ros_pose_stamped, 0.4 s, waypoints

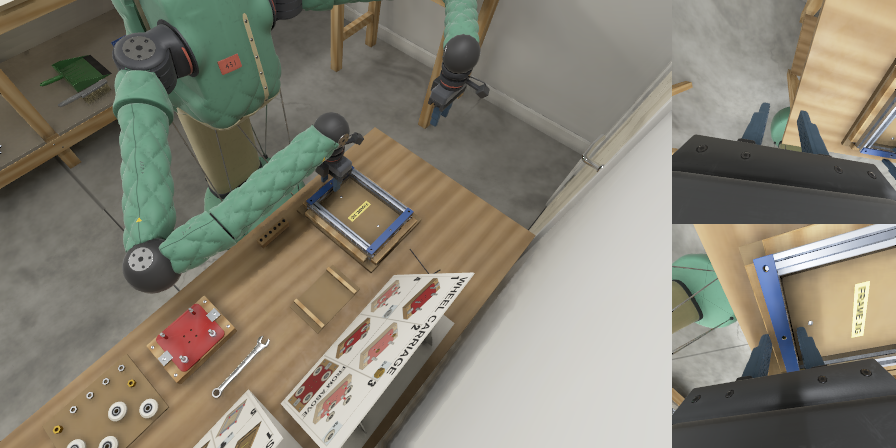R 576 -66 63, 0 0 -100, 100 -1 0, 36. L 692 272 151, -1 0 -100, -1 -100 0, 40. Base. Camera 1018 -549 974, -32 37 -87, 74 67 2
right_pose: {position: {x: 0.5761, y: -0.0664, z: 0.0632}, orientation: {x: 0.709, y: 0.705, z: -0.002, w: 0.000}}
right_gripper: {position: 0.0364}
left_pose: {position: {x: 0.6916, y: 0.2715, z: 0.1515}, orientation: {x: 1.000, y: -0.004, z: -0.003, w: 0.001}}
left_gripper: {position: 0.0398}
base: {forward: 0.0000, left: 0.0000, turn_left: 0.000}

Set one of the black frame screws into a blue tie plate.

right_pose: {position: {x: 0.5764, y: -0.0680, z: 0.0739}, orientation: {x: 0.708, y: 0.706, z: 0.000, w: 0.000}}
left_pose: {position: {x: 0.6915, y: 0.2715, z: 0.1516}, orientation: {x: 1.000, y: -0.004, z: -0.003, w: 0.001}}
base: {forward: 0.0000, left: -0.0001, turn_left: 0.000}
